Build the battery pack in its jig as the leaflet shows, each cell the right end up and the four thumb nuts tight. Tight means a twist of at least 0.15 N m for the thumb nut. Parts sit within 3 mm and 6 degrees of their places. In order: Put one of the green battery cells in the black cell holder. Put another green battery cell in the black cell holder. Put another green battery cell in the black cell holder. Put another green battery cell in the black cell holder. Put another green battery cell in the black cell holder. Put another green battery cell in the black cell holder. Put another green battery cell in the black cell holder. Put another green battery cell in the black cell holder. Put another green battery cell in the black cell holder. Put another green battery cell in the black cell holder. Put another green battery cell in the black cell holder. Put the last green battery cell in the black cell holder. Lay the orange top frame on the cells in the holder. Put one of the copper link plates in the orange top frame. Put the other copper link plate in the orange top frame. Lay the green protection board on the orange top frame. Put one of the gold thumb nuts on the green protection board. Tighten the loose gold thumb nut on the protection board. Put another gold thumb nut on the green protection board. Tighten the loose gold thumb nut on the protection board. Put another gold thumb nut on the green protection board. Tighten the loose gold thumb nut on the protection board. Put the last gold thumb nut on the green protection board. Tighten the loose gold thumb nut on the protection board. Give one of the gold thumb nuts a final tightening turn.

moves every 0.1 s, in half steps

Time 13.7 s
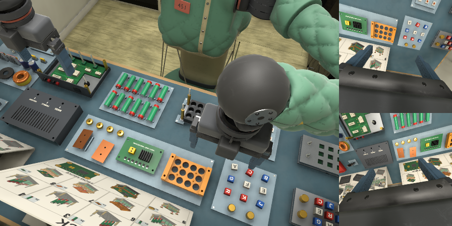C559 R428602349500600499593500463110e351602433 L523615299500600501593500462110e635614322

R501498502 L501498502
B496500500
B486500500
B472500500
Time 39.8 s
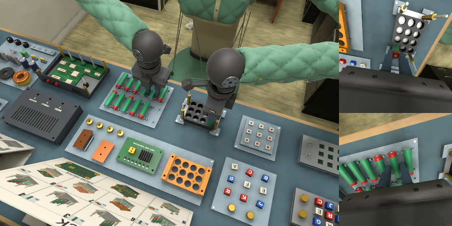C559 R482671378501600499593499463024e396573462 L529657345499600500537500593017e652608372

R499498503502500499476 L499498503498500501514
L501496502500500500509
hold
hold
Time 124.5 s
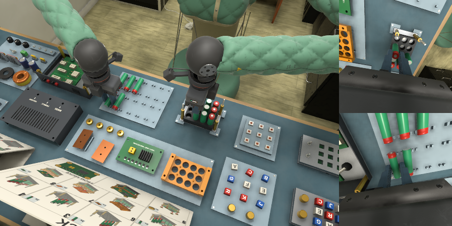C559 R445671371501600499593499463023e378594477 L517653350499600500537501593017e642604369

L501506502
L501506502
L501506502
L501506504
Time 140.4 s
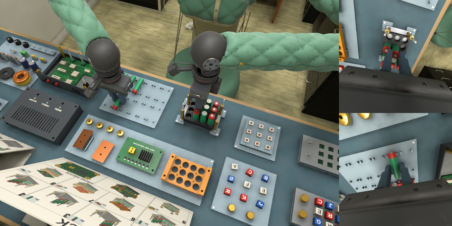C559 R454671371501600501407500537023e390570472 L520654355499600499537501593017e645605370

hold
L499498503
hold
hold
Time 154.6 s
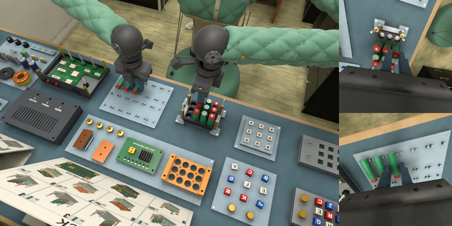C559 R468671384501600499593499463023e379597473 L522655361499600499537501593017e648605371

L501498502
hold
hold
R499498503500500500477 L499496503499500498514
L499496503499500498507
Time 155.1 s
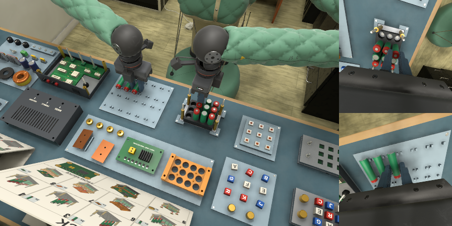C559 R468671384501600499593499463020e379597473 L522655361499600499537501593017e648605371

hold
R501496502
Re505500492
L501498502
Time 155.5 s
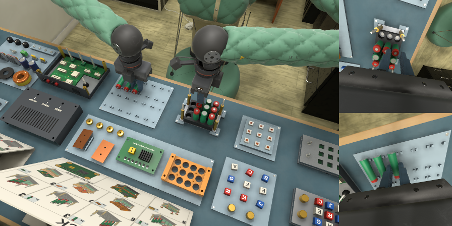C559 R468671384501600499593499463017e379596473 L522655361500600499537501593024e647605371

hold
hold
R501486502 L501490502
R501472502 L501482502
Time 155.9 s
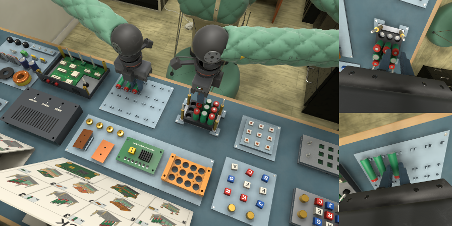C559 R468670384501600499593499463017e380595473 L522654361500600499537501593024e647605371

R500460500 L501474502
R500458500501500497500 L501470504
R503456501504506492500 L501466502
R506462500505512485500 L499466503
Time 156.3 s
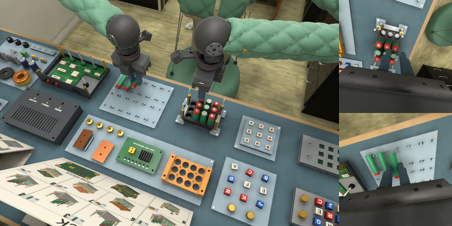C559 R468661384504600501592496460017e379593474 L522648361499600499537501593024e647603371

R512460498508514480500e500506500 L499466503
R516458496509516478500 L499466503500500500508e491490499
R518458496509516478500 L500468500
R518458496511518477500 L502468499
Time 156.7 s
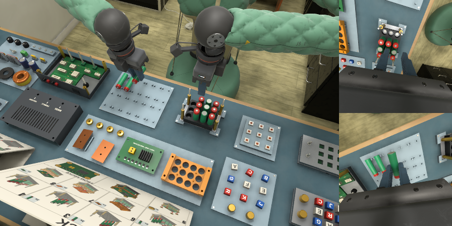C559 R471654383520598505585485450017e379593476 L522642361499600499537501593032e647599371

R517460494510518475500 L504472499
R519460493510518475500 L503470497
R519462493511520472500 L503468497
R518466491511520472500 L505468496
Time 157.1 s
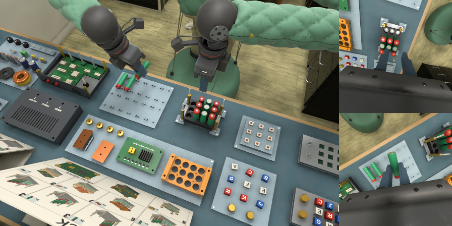C559 R475646381539592509573475437017e378596477 L523636360499600499537501593032e647597372

R518470491511520472500 L504470494
R518472491511522472500 L504472494
R522480490511522472500e497528497 L504474494
R524486489513522472500 L504476494
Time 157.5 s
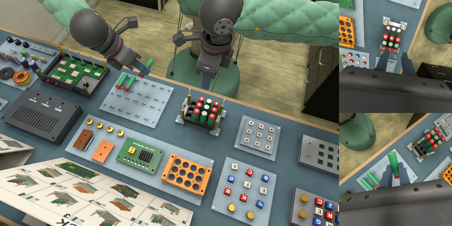C559 R479642378557581509557468424017e376601478 L524631358499600499537501593032e647596372

R529488487512522470500 L502478495e491492499
R531488486510522471500 L499482498
R533488486510522471500 L497486499
R533488486512522470500 L496490500
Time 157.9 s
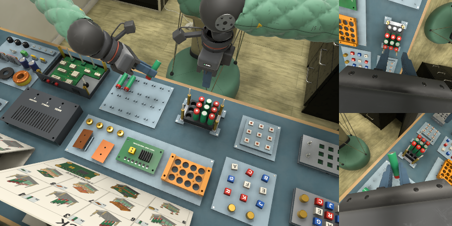C559 R485640375574567505537466414017e375608478 L523628357499600499537501593032e647593373

R535488485512522470500 L494492500
R536488482512522470500 L492492501
R536488482510522471500e503540490 L492492501
R536488482510522471500 L492492501
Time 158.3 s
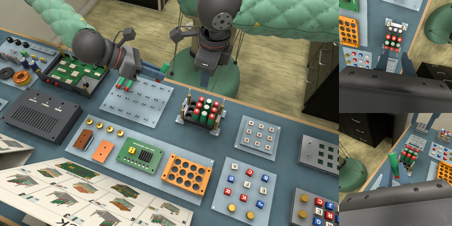C559 R492638371587550498516468406017e374615477 L522627357500600499537501593032e645593372

R536488482511522472500 L490494502
R538488482511522472500 L489494500
R538488482511520472500 L491494499
R538490482510520471500 L492494501
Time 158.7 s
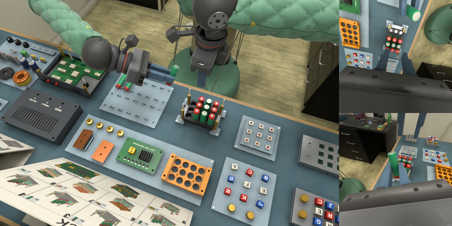C559 R500636367594532488496476403017e375623476 L520626356500600499537501593032e643593372

R535490480511520472500 L493492503
R533490481510520475500 L493494503
R533490481510520475500e511542485 L494494502
R532490484510520475500
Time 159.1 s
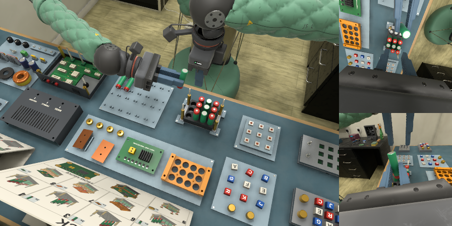C559 R508635363596516476478486403017e376631474 L518625356500600499537501593032e642592372

R530490484509518478500 L499496503
R529490485509516478500
R527490486507516478500
R526492488506514481500
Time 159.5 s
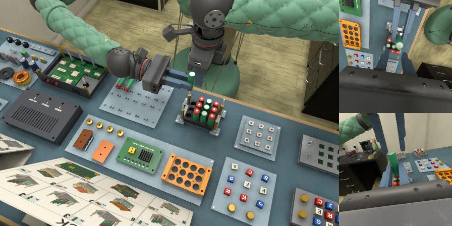C559 R513634359594504465465496406017e378639472 L518626356499600499537501593032e641592371

R524492491504510488500
R525496493
R521496494
R516496496
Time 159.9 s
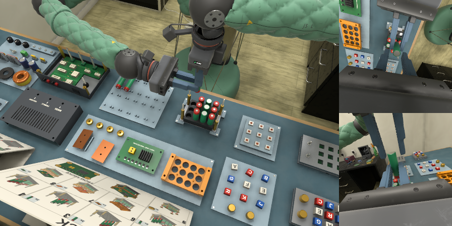C559 R518634358593501462462499407017e380641469 L518625356499600499537501593032e641592371

R508496499
hold
hold
L500498504
L498500505500500500468
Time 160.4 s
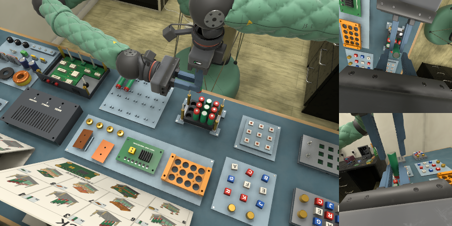C559 R519633357593501462462499407017e381641468 L518626357499600499537501593032e641592371

hold
hold
hold
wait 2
R501498502500498500515 L499496503
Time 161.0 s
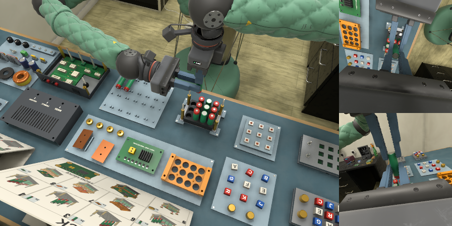C559 R519633357593501462462499407017e381641468 L518626357500600500537501593017e641592371

R501498502500498500506
hold
hold
hold
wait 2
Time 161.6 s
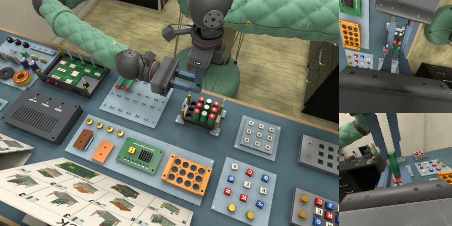C559 R519634357593501463463499407023e381641468 L518626357499600499537501593017e641592371

hold
R491496505
R485496510
R475498514
R471498515499500503500
